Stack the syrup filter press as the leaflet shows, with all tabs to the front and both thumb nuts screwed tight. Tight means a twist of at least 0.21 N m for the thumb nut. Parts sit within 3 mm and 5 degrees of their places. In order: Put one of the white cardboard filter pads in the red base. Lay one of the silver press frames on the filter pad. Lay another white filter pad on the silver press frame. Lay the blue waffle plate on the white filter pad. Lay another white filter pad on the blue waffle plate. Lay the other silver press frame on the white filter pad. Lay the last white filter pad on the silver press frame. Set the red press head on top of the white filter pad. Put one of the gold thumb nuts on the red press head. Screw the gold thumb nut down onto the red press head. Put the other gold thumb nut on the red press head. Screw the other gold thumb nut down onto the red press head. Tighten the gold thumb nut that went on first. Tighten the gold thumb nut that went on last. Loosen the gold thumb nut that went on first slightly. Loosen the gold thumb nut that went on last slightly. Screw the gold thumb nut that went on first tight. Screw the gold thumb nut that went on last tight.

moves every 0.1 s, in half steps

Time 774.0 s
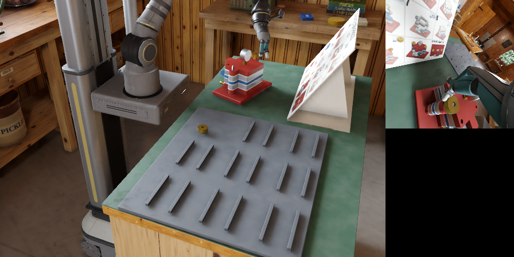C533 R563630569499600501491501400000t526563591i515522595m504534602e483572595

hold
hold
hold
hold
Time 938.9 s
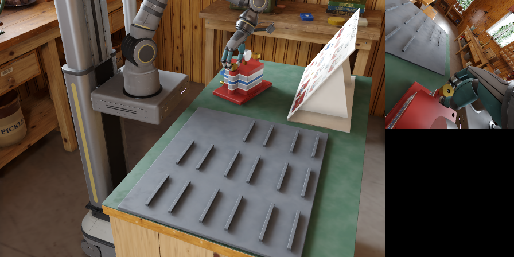C533 R534629548500600501417501444024t512521604i517558605m504558605e478564580

R497498497500566500500
R497498497500562500500
R497498497500556500500
R497498497500544500500
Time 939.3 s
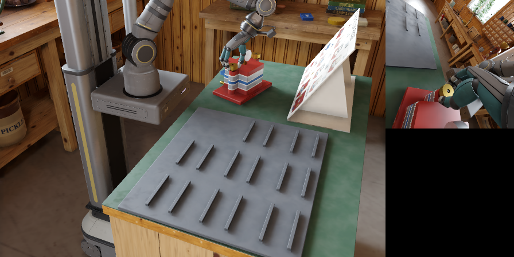C533 R534629548501600501404501473024t513521604i517558605m504558605e485568580

R499496497502532501500
R499496497502520501500
hold
Rt504517495m500496499
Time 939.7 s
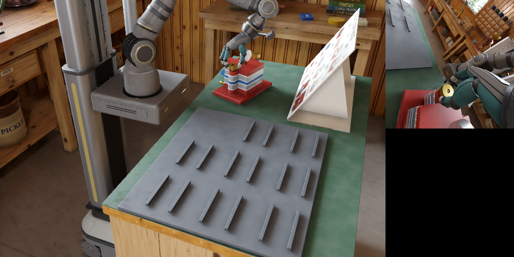C533 R534629548500600501401500487024t513521604i517558605m504558605e487569580

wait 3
Rt502510497i500493498m500498499
Rt500502500i500499500m500499500
Rt500499500i500501500m500501500
Rt500499500i500502500m500502500
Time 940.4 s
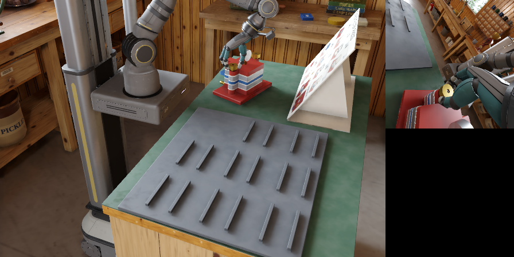C533 R534629548500600501401500488026t513520605i518559605m503558605e487569580

R499498497t500499500i500502500m500503500
Rt500498500i500503500m500503500
Rt500492500i500507500m500507500
Rt500490500m500507500
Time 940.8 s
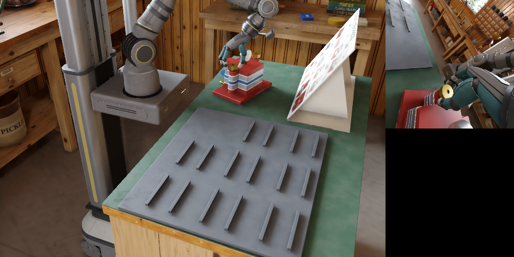C533 R534629547500600501401500488033t513517605i518563605m503562605e487569580

Rt500493500
Rt500498500
Ri500501500
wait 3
R499500497501488498500
